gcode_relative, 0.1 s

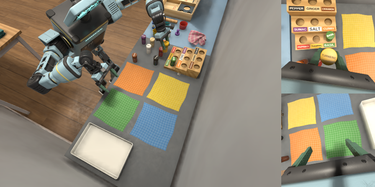R 568 -217 203, 48 13 -87, 26 -97 0, 110. L 645 274 167, 47 -2 -88, -4 -100 0, 41. Base. Camera 1007 -425 927, -31 32 -89, 78 63 -4

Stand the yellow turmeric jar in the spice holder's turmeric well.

T2 G91 G1 X13.1 Y12.1 Z0.1 A0.0 B0.1 C0.4 S31.7
